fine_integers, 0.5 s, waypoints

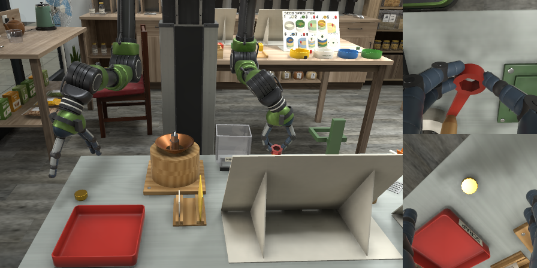R 558 -335 869, 0 0 -100, -82 57 0, 126, tips 0 -75 146, 12 74 147, -12 74 147. L 378 293 810, 0 0 -100, 13 99 0, 22, tips 0 21 144, 12 -15 145, -12 -22 146. Base. Camera 1419 -36 1356, -90 6 -43, 6 100 1
55818,-33515,86933,14499,-27861,-56,12610,0,-7536,14568,1152,7446,14680,-1152,7437,14660,37832,29271,80970,-1989,-31332,-40,2240,0,2146,14355,1151,-1454,14530,-1151,-2153,14555,0,0,0

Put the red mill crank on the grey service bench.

55821,-33497,86944,14497,-27840,-76,12610,0,-7529,14573,1151,7435,14687,-1152,7370,14611,37921,29200,79915,-1992,-31355,-29,746,0,-114,13380,1152,-527,14169,-1151,642,13170,-3,-16,-2
